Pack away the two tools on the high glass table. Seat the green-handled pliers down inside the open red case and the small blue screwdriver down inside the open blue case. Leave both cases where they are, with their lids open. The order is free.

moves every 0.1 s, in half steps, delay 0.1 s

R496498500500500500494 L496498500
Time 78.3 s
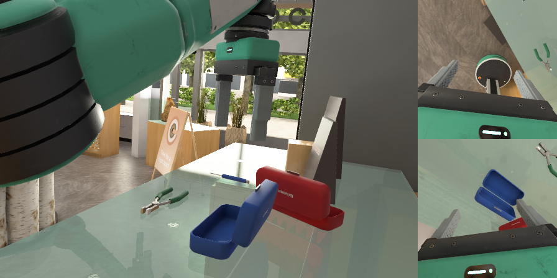C510 R514524376500600500462500593110e469508304 L460514495500600500538500407110e384499531

R487504505500508502500
R475514514497518506490e501490506 L498498500
R464524523497532512500e501478508
R459526526496544518490e499470508
R459526526498552520500e498474504
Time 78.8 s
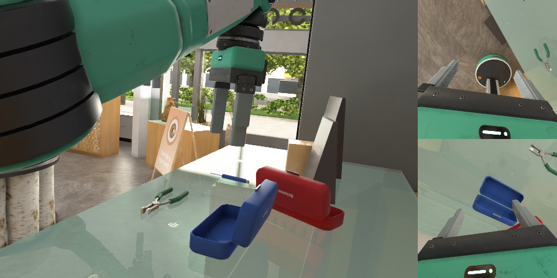C510 R508528379494600499478500598085e469506303 L460514495500600500538500407110e384499531

R459526526500554520490e496474500
R459526526502554520500e498488500
R461524526504552520489e500508498
R463526528506552521500e501518494
R463528530506552519490
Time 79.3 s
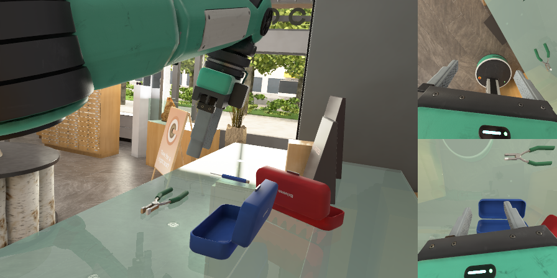C510 R499535386476597507526500596063e468502303 L460514495500600500538500407110e384499531

R463526530508554519500
R461524532512554517495
R463524530514552518500
R465524531515552516500
R467524533515554514500
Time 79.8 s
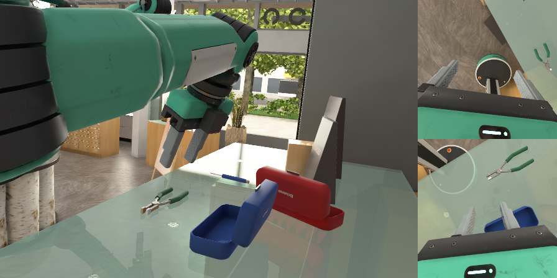C510 R489543395469590531572500570048e466509295 L460514495500600500538500407110e384499531

R469526533517554512500
R471526531519552510500
R473526531519552508500e481514464
R473526529520554506500
R473526529520554506500
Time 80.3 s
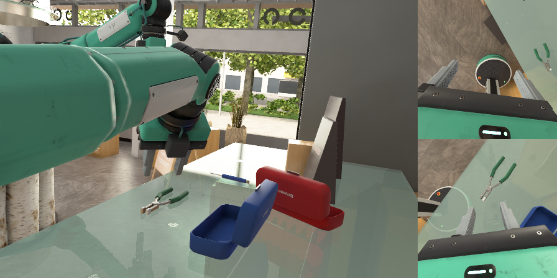C510 R482550403481582555595500532048e462514286 L460514495500600500538500407110e384499531

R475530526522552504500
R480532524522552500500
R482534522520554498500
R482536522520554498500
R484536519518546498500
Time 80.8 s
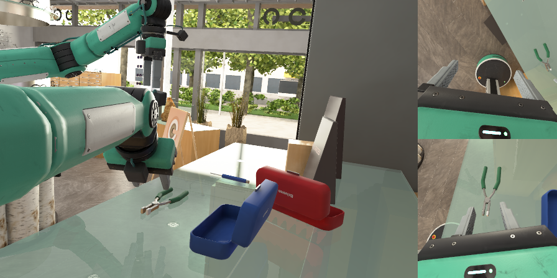C510 R477559410512570571599500484048e457517279 L460514495500600500538500407110e384499531

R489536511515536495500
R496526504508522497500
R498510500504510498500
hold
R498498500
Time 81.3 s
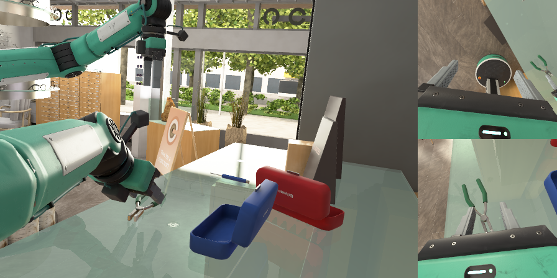C510 R475565412529563572593500463048e457525279 L460514495500600500538500407110e384499531

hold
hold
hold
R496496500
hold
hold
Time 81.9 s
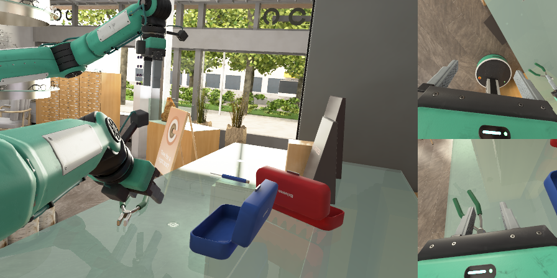C510 R475565412529563572593500463048e457525279 L460514495500600500538500407110e384499531

R496498500500498500500
R490498495500492500500
R483498488500482500500
R476500483500472500500e486476477
R470500481500466500490
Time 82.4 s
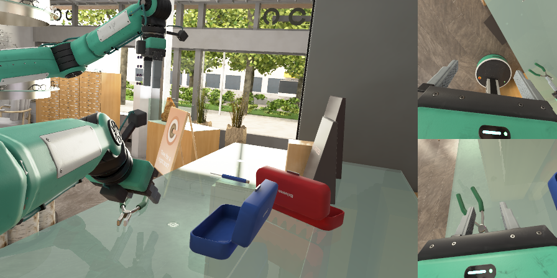C510 R473565410522563575596500471048e456523277 L460514495500600500538500407110e384499531

R468502479500464500500
R470506479500464500494
R479514486500472500500
R487522493500480500500
R492524497
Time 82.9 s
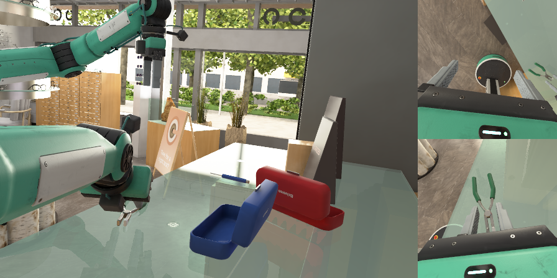C510 R467567406501563578600500499034e452520272 L460514495500600500538500407110e384499531

R496520498
R498514500
hold
R496502502
hold
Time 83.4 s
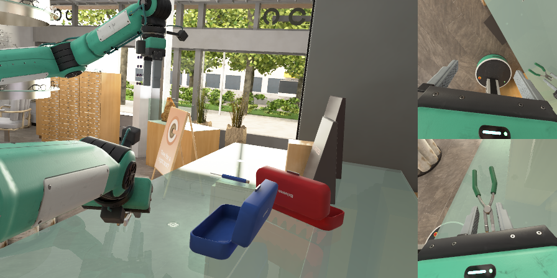C510 R467572406498563578600500502034e452522272 L460514495500600500538500407110e384499531

R498498500500500500466
R498498500
hold
hold
hold
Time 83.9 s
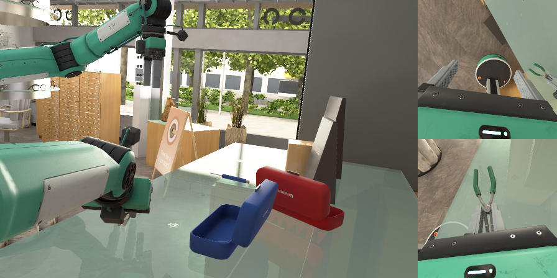C510 R467572406498563578600500502017e452522272 L460514495500600500538500407110e384499531

hold
R500474500500504500500
R502448500500512500500e500474498
R506422505502524500500 L496498500
R509414507502534502500
R517418508502540502500
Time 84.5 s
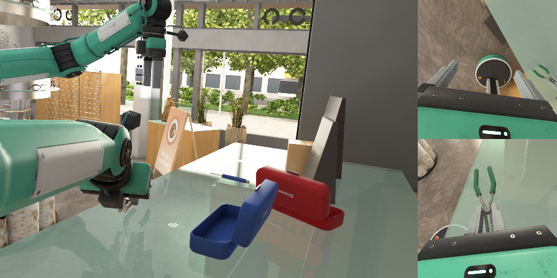C510 R468563406505563578600501493017e452518271 L460514495500600500538500407110e384499531

R523428508502540502500
R531436509502540504500
R537440510502540504500
R541446514502540502500
R547452517502540502500e530476545
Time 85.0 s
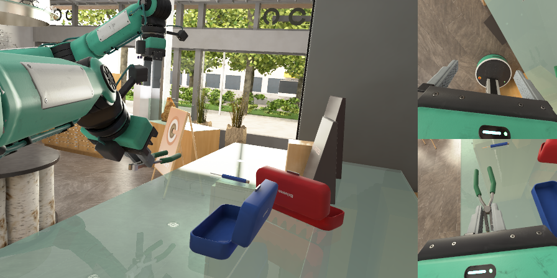C510 R475545408530563571591504458017e455512275 L460514495500600500538500407110e384499531

R552462519502540502500e531476549
R556470520502540500500e531480553
R558478520504540500500
R558482520504540502500
R559488518502540502500
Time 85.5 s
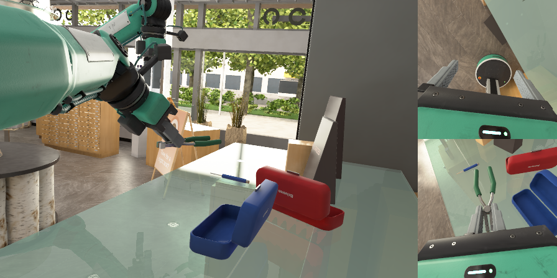C510 R490536412553563557569506428017e462507288 L460514495500600500538500407110e384499531

R559494518502540500500
R558496520504540500500
R560498520504540500500e523492569
R561498518502540500500
R559498516502540500500
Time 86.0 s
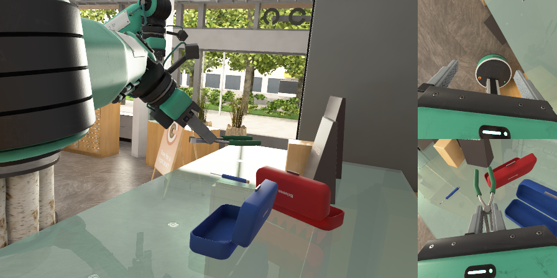C510 R506535418569563536539510408017e469505305 L460514495500600500538500407110e384499531

R559498516502540500500
R559498516504538498500
R559498516504538498500
R559500516502540498500
R559500518502540498500e505496587
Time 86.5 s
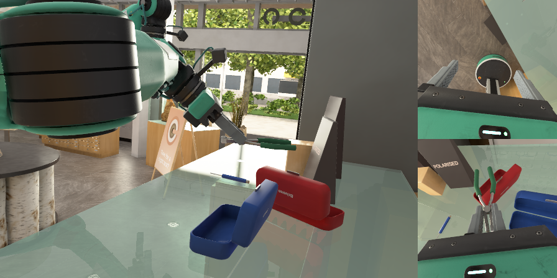C510 R523535422577563511504513401017e473505323 L460514495500600500538500407110e384499531

R558502520502540498500
R557504518504540498500
R555512515504538498500
R553520515502538498500
R551526515502540496500
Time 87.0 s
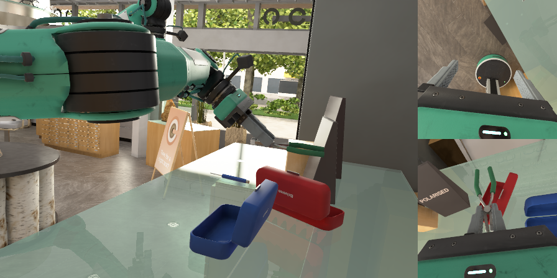C510 R538536427576563484468515407017e473505345 L460514495500600500538500407110e384499531

R545534515502540496500
R539542512502538496500
R529554507502538496500
R524562502502538496500
R514564499502530498500
